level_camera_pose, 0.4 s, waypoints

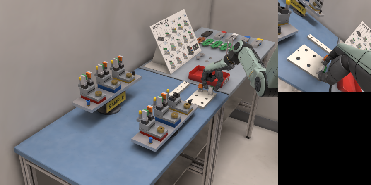R 370 843 1526, 0 100 0, -83 0 56, 16, tips 19 31 148, 20 81 150, 8 52 89, -13 48 80. Base. Camera 1763, 0 50 87, 100 0 0
R593711632500600500417500556016t500500500i500500500m500500500r500500500 B500500500

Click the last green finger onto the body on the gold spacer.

R592711631500600500417500556016
